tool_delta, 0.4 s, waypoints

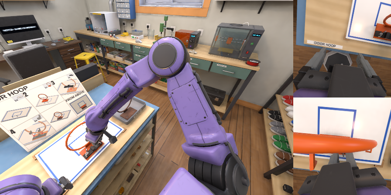R -247 544 310, -28 96 9, 31 0 95, 24. L -291 480 69, -24 96 16, 56 0 83, 94. Base. Camera 605, 0 64 77, 100 0 0

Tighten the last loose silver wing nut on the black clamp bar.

R498500506501500495500 L500500500 B500500500
